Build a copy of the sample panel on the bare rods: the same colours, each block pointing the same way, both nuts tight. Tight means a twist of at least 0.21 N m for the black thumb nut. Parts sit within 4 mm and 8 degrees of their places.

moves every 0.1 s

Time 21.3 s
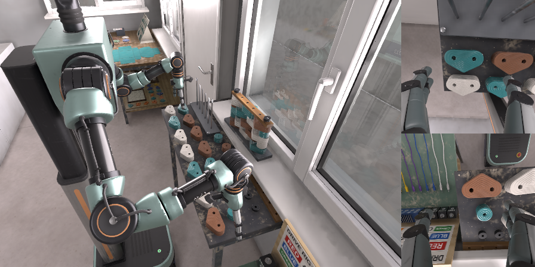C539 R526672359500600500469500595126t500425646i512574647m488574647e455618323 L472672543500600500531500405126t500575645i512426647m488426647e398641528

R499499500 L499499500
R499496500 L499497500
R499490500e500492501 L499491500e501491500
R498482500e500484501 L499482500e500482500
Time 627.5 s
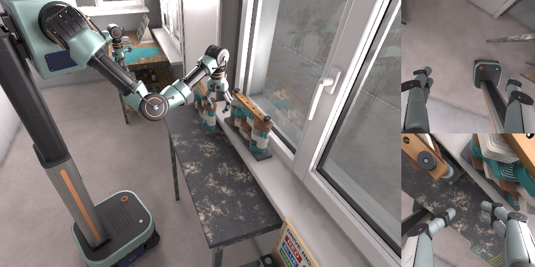C539 R521639472507600502592495460046t500468645i512531647m488531647e459608423 L383651593500600500566500425126t500575645i512426647m488426647e320619551

R498502486t500483500i500517500m500517500
R497503479500500501500t500477500i500523500m500524500
R495505473t500473500i500526500m500526500
R492507468500500502500t500474500i500526500m500527500
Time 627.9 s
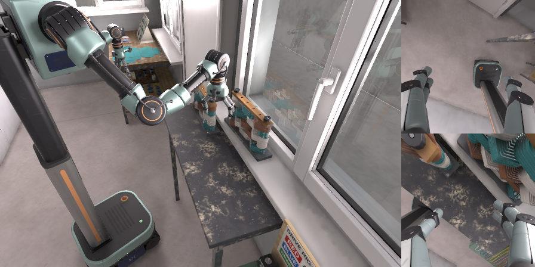C539 R520642462505600502592496461103t500439646i512559648m488559647e459606414 L383651593500600500566500425126t500575645i512426647m488426647e320619551

R490509466t500484500i500516500m500516500
R488509466500500502500t500493500i500510499m500510499
R485509467499500502500t500495499
R485509471499500502500t500497499
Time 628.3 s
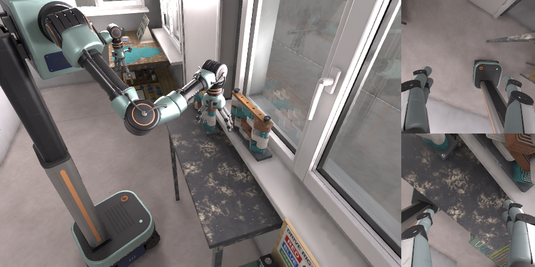C539 R515646448502600501592498461126t500426646i512573647m488574647e457601396 L383651593500600500566500425126t500575645i512426647m488426647e320619551

R486509475500500502500
R488507480
R490504486500500501500
R494502493
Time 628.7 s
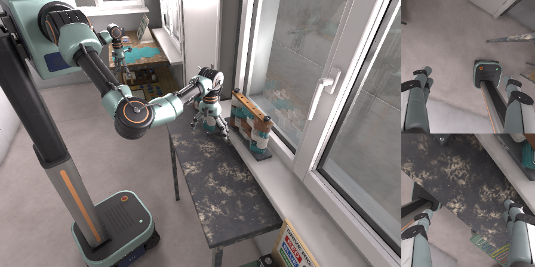C539 R511649441500600501592500461126t500425645i512574647m488574646e456593384 L383651593500600500566500425126t500575645i512426647m488426647e320619551

hold
hold
hold
hold
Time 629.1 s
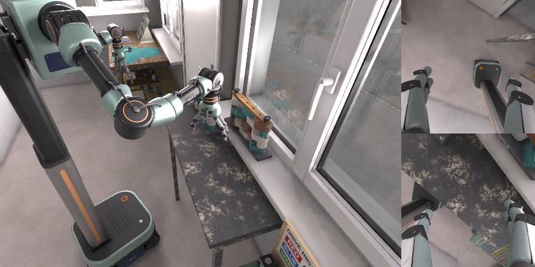C539 R511649441500600501592500461126t500425645i512574647m488574646e455592383 L383651593500600500566500425126t500575645i512426647m488426647e320619551

hold
hold
hold
hold
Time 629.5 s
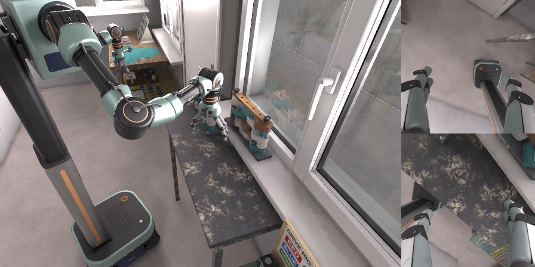C539 R511649441500600501592500461126t500425645i512574647m488574646e455592383 L383651593500600500566500425126t500575645i512426647m488426647e320619551

hold
hold
hold
hold
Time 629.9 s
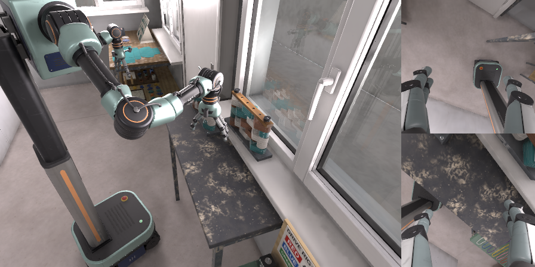C539 R511649441500600501592500461126t500425645i512574647m488574646e455592383 L383651593500600500566500425126t500575645i512426647m488426647e320619551

done
